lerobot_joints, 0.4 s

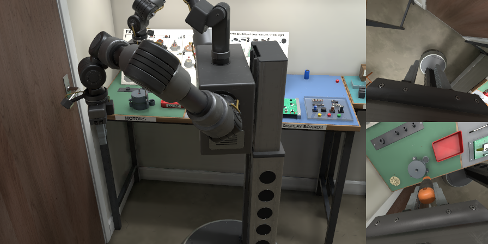R joints -11 136 15 129 -58 32 -104, 369 -421 225, 0 0 -100, -96 28 0, 31. L joints 150 35 -125 117 -73 44 -10, 428 280 302, 0 0 -100, 13 -99 0, 39. Torso joints 656. Base. Camera 165 1321 962, 2 -86 -51, -100 1 -4
{"right_j1.pos": -11.0, "right_j2.pos": 135.6, "right_j3.pos": 14.5, "right_j4.pos": 128.8, "right_j5.pos": -57.9, "right_j6.pos": 32.5, "right_j7.pos": -104.4, "right_grip.pos": 28, "left_j1.pos": 150.2, "left_j2.pos": 35.2, "left_j3.pos": -124.9, "left_j4.pos": 116.7, "left_j5.pos": -73.2, "left_j6.pos": 43.7, "left_j7.pos": -9.8, "left_grip.pos": 36, "t1.pos": 656.4, "forward.pos": 0.0, "left.pos": 0.0, "turn_left.pos": 0.0}

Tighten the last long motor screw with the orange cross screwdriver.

{"right_j1.pos": -11.2, "right_j2.pos": 135.3, "right_j3.pos": 14.4, "right_j4.pos": 129.4, "right_j5.pos": -57.8, "right_j6.pos": 31.8, "right_j7.pos": -103.8, "right_grip.pos": 20, "left_j1.pos": 150.1, "left_j2.pos": 35.2, "left_j3.pos": -124.9, "left_j4.pos": 116.7, "left_j5.pos": -73.2, "left_j6.pos": 43.7, "left_j7.pos": -9.7, "left_grip.pos": 36, "t1.pos": 656.4, "forward.pos": 0.0, "left.pos": 0.1, "turn_left.pos": 0.0}
